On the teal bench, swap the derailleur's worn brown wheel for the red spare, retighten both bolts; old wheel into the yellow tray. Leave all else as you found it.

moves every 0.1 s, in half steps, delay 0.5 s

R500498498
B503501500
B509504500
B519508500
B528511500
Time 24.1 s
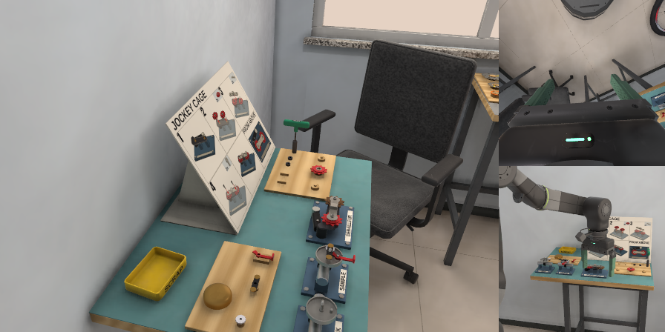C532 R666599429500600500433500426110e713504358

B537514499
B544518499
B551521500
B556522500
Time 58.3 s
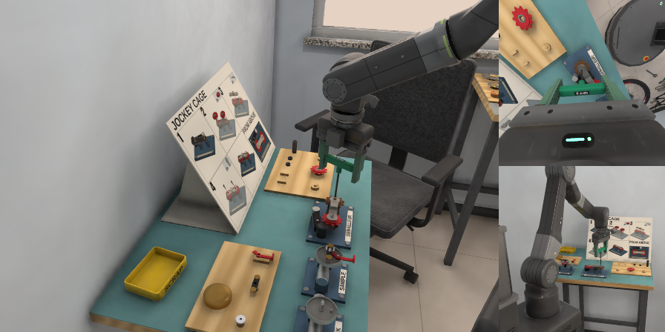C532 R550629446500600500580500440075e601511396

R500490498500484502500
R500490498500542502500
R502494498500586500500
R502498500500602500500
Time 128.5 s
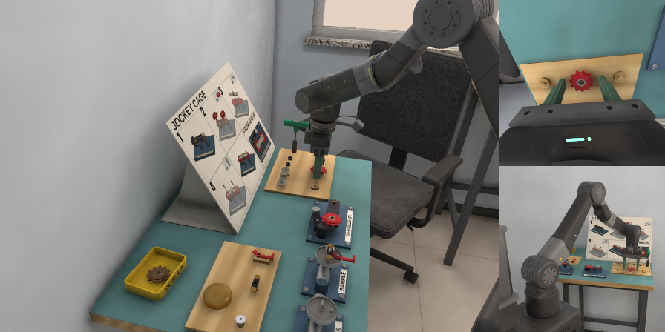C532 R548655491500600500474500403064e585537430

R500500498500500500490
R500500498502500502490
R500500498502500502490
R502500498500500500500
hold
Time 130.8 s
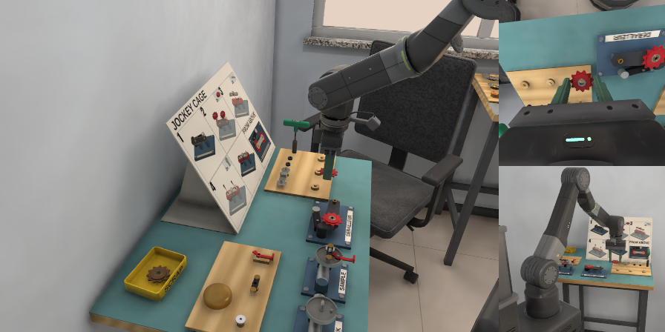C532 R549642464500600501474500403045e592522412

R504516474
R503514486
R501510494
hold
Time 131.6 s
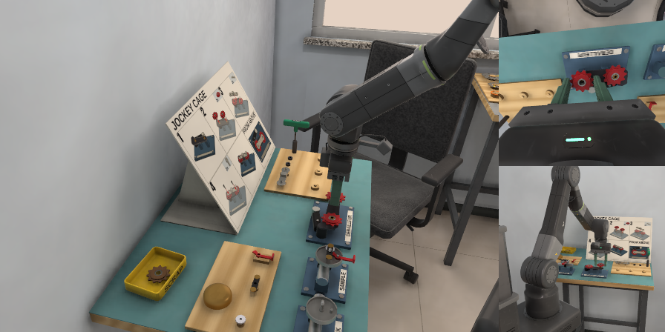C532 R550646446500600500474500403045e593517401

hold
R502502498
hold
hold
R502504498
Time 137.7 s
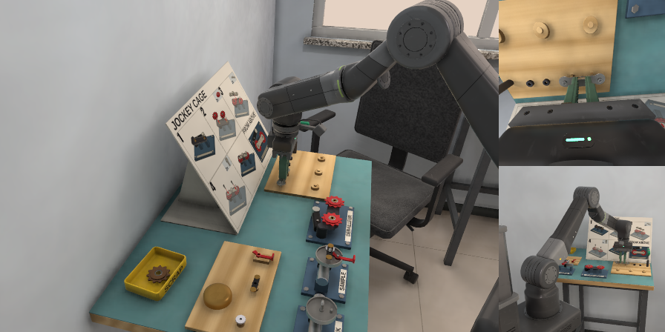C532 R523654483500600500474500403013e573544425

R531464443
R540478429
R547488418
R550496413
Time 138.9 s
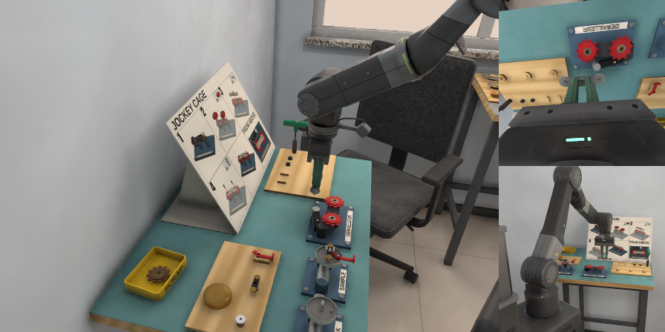C532 R541639451500600500474500403013e590519403

R507512487
R503510495
hold
hold
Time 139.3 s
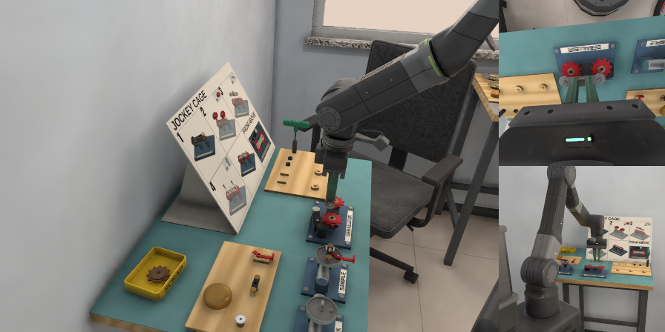C532 R547641440500600500474500403013e594515397

hold
R504500501
R504502501
R502506500
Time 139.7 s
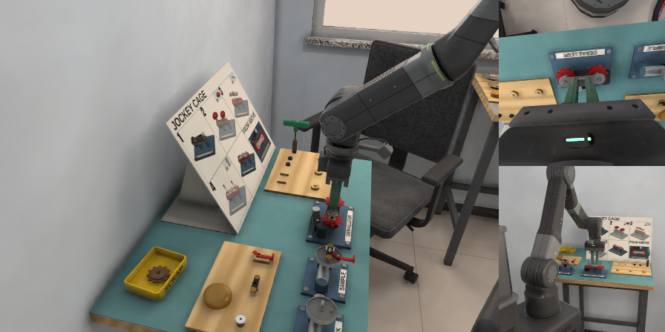C532 R548643437500600500474500403013e594515396

R502508500
hold
R502500498
hold
hold
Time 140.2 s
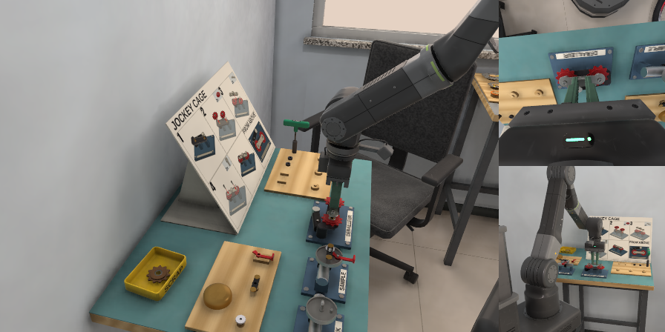C532 R548644438500600500474500403013e593515397

R502502500
R502506500
R500506498
R502504498
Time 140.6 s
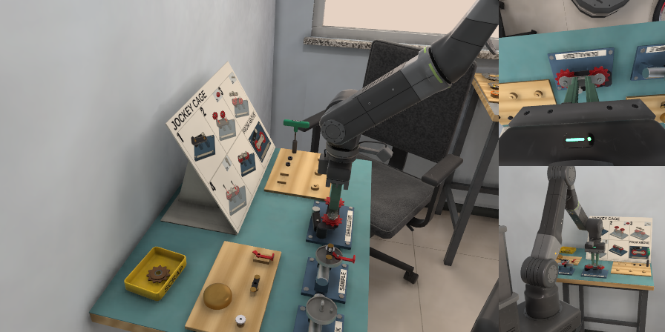C532 R548645438500600500474500403013e593516397

hold
hold
R502500498500500500513
hold
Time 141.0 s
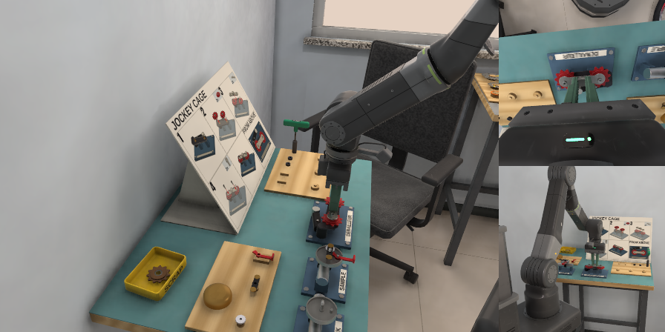C532 R548646438500600500475500403013e592516397

hold
hold
hold
hold
R502484500
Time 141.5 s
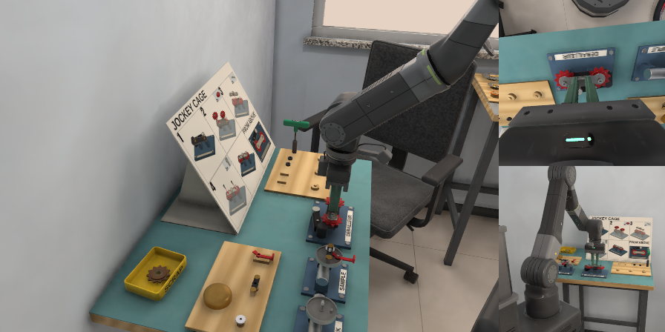C532 R548646438500600500475500403013e592516397

R502468500500496500500
R501452504500480500500
R499444512500464500540
R496444528500458500540
R494450546500456500540
R489464567500454500540
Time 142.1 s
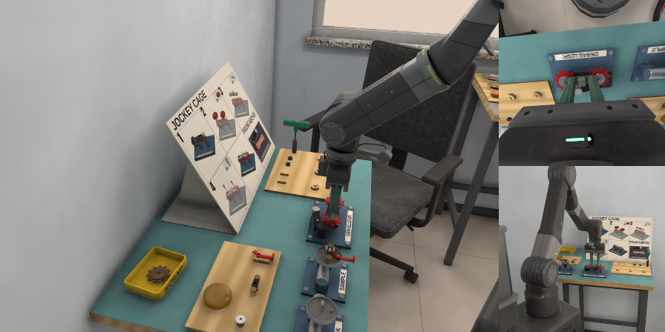C532 R548645438500600500475500403026e592516397

R486480583500454500540
R483492597500454500540
R483496603500454500534
R484496607500454500500
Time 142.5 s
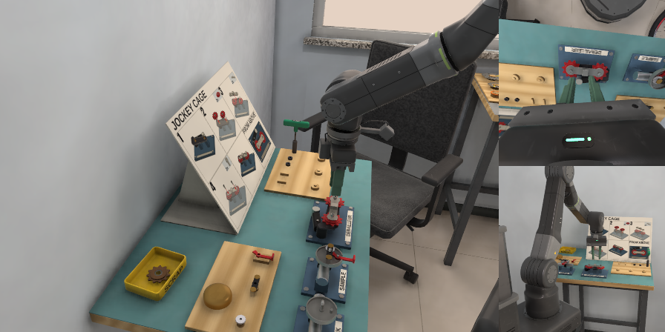C532 R548634441500600500497500400026e598513395

R482496607502454502500
R482496607502454502500
R483496605502454500500
R484496601502454500500
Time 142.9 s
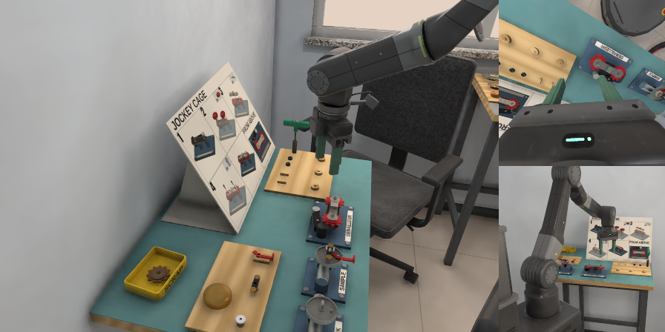C532 R544629459500600500532500405066e596516404

R483496595500454500500
R485496585500454500500
R487496575502454502500
R490496563502456502500
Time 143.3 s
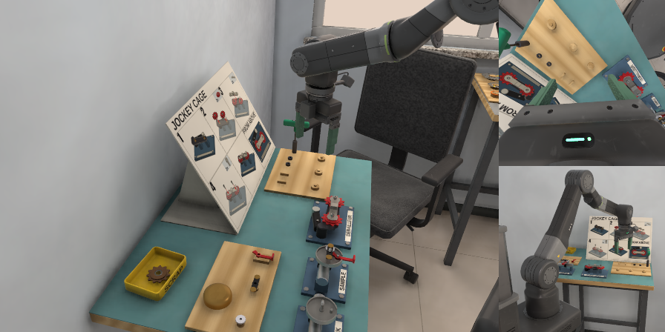C532 R540628482500600499563500422100e590526418

R492496554502458500500
R494498544502474500500
R495498532
R495498521
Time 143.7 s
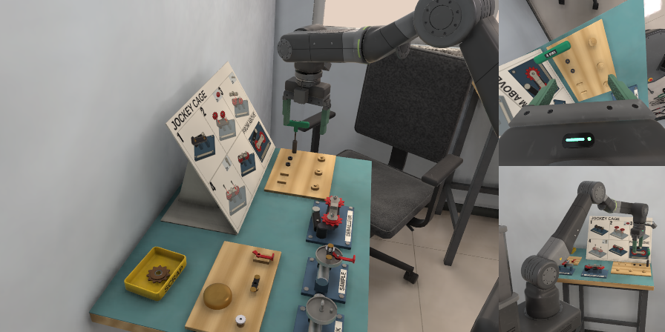C532 R536628504500600499586499449100e585539431

R497498512500500500500
R501498504
hold
R500498498
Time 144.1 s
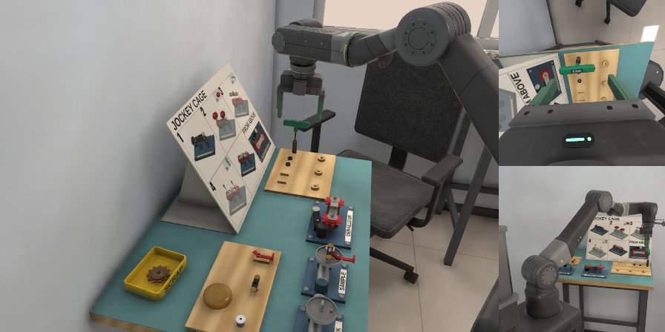C532 R535627516500600500597500475100e582549439

hold
hold
hold
R500522498
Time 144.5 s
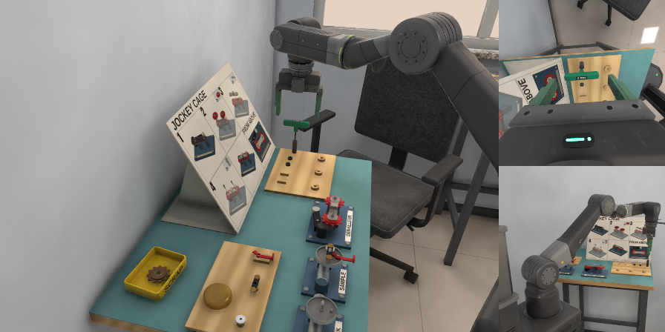C532 R534627520500600499597500476100e581553442

R500544498500502500500
R500552498
R500544498
R500534498
R500524498
R500512498
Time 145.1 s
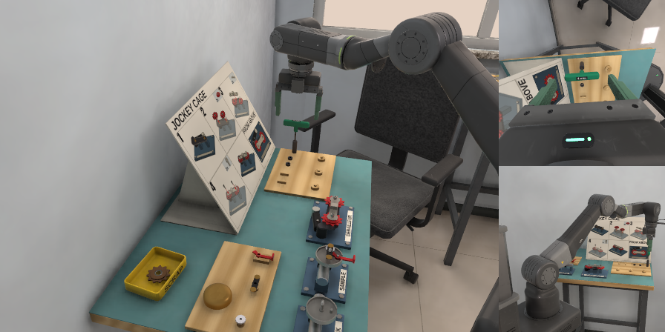C532 R534629520500600500597500476100e581553442

hold
hold
R502496498500500500460
R502498498500500500460
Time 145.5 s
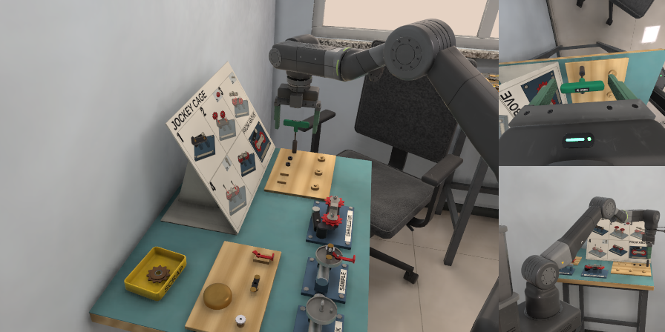C532 R534639520500600499597500475100e580557443

R500498498500500500460
hold
R500498498500500500460
R500498498502500500460
R500498498502500500490
